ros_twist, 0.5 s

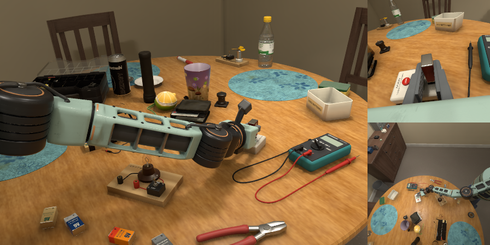R 797 -486 808, 91 -34 -26, -35 -94 0, 16. Camera -15 -540 1244, 85 26 -46, 27 -96 -6

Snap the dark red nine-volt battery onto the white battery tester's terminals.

twist: {linear: {x: -0.001, y: -0.001, z: -0.018}, angular: {x: 0.01, y: -0.01, z: 0.00}}
gripper: {position: 0.000}
